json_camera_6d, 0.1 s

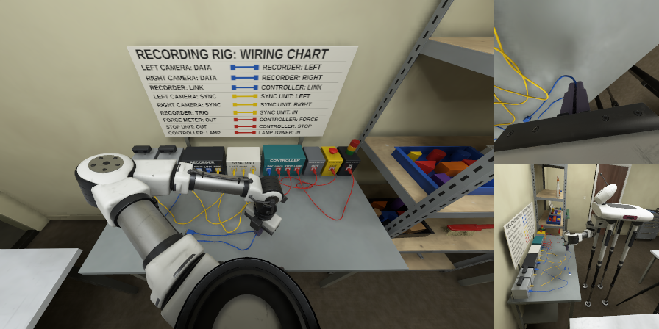R 40 242 595, -10 76 64, 77 46 -44, 2. Base. Head 0 46. Camera 672, 0 -70 -72
{"arm": {"position": [0.040, 0.242, 0.595], "rotation": [0.628, -0.451, 0.634, 0.772, 0.462, -0.437], "gripper": 0.002}, "base": [0.000, 0.000, 0.000], "head": [0.000, 0.798]}

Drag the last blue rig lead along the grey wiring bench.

{"arm": {"position": [0.074, 0.261, 0.614], "rotation": [0.629, -0.454, 0.631, 0.772, 0.462, -0.438], "gripper": 0.000}, "base": [0.000, 0.000, 0.000], "head": [0.002, 0.798]}
